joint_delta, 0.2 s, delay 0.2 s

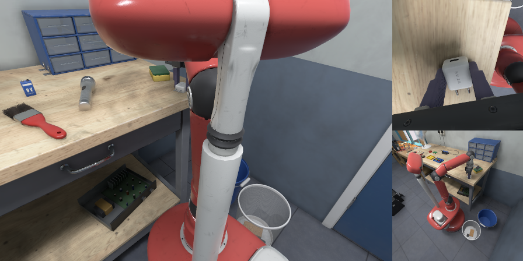R joints 57 -11 24 89 5 101 40, 336 -135 878, 0 0 -100, -95 -30 0, 35. Torso joints 184. Camera -176 332 1168, 56 -60 -57, -71 -71 6

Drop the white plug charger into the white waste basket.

R498502497467499518502488
